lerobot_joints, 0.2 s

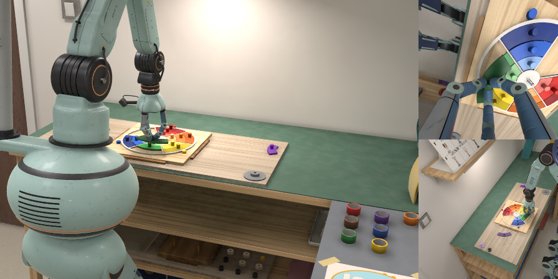R joints 5 23 134 1 14 3, 321 -34 81, 0 -1 -100, 99 -17 0, 7, tips 0 -12 146, 10 6 146, -10 6 146. Torso joints 266. Base. Camera -1238 -747 734, 89 29 -36, 32 -95 2
{"j1.pos": 5.3, "j2.pos": 23.4, "j3.pos": 134.2, "j4.pos": 1.4, "j5.pos": 13.9, "j6.pos": 2.9, "grip.pos": 5, "thumb_x.pos": 0.0, "thumb_y.pos": -11.9, "thumb_z.pos": 146.0, "index_x.pos": 9.7, "index_y.pos": 5.8, "index_z.pos": 146.2, "middle_x.pos": -10.2, "middle_y.pos": 5.9, "middle_z.pos": 146.1, "t1.pos": 265.8, "forward.pos": 0.0, "left.pos": 0.0, "turn_left.pos": 0.0}

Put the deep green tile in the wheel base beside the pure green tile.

{"j1.pos": 3.0, "j2.pos": 24.6, "j3.pos": 135.2, "j4.pos": 3.0, "j5.pos": 12.0, "j6.pos": -0.9, "grip.pos": 0, "thumb_x.pos": 0.0, "thumb_y.pos": -1.3, "thumb_z.pos": 140.3, "index_x.pos": -4.9, "index_y.pos": -3.0, "index_z.pos": 137.2, "middle_x.pos": 4.5, "middle_y.pos": -2.1, "middle_z.pos": 137.2, "t1.pos": 265.8, "forward.pos": 0.0, "left.pos": 0.0, "turn_left.pos": 0.0}
